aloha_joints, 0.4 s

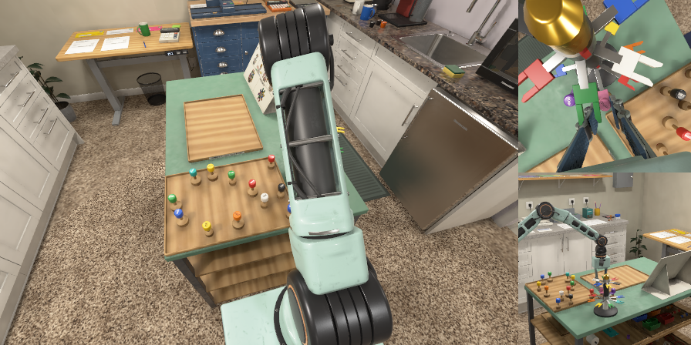R joints 2 47 -19 80 10 55 87, 588 -170 114, -3 -9 -100, -95 32 0, 24. Torso joints 431. Base. Head -15 50. Camera -6 115 703, 62 -17 -77, -26 -97 0
[0.039, 0.828, -0.332, 1.401, 0.175, 0.955, 1.523, 0.18, 0.431, 0.000, 0.000, 0.000, -0.261, 0.872]

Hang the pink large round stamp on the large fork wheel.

[0.039, 0.828, -0.331, 1.400, 0.175, 0.955, 1.523, 0.29, 0.431, 0.000, 0.000, 0.000, -0.260, 0.871]
